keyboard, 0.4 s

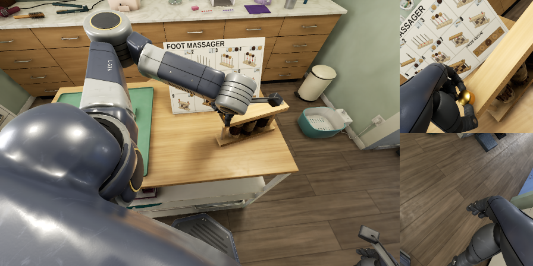R 409 557 -50, -19 98 -8, 91 21 35, 96, tips 15 -12 123, 21 106 124, 4 106 125, -13 107 122, -28 104 102. L 90 430 359, 0 100 0, -3 0 -100, 12, tips 17 -27 106, 18 -65 107, 7 -43 72, -10 -40 64, -21 -39 57. Base. Head 33 56. Camera 1445, 0 83 56, 100 0 0

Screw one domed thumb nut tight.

L> d1 w1 e19 x12 thumb 0 -1 0 index -1 2 1 middle 0 0 -4 ring 0 0 -4 little 0 -1 -3
